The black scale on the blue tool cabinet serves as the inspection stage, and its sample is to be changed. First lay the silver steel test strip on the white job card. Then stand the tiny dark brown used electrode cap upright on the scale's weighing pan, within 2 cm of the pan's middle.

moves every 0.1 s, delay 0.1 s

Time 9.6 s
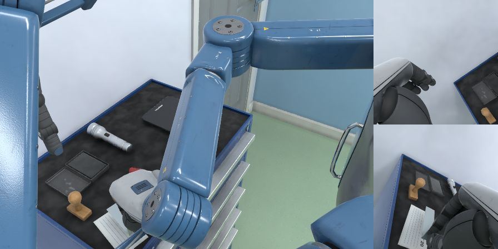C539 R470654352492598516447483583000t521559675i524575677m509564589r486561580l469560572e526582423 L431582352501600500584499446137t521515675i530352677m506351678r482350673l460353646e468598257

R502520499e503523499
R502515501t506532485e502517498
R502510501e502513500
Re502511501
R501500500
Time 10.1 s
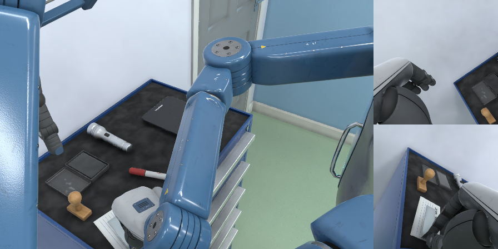C539 R470664351492599515447483583000t522559675i524575677m509564589r486561580l469560572e527593422 L431583353501600500584499446137t521515675i530352677m506351678r482350673l460353646e468598257

hold
hold
hold
R502500501t504522491i503478490
Rt501505498i501495498
Rt501500500i501500500
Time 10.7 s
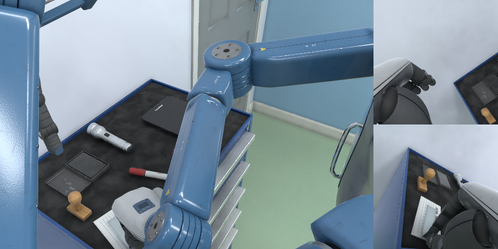C539 R470664351491599515447483583000t521559675i523575677m509564589r486561580l469560572e527594422 L431583353501600500584499446137t521515675i530352677m506351678r482350673l460353646e468598257

Rt501500500i501501500
Rt500499500
Ri500500499
Rt500497500i499503500
Rt500491500i498508500m500498506r500499502l501498504
Rt500490500i498509500m500499506r500497509l500498504
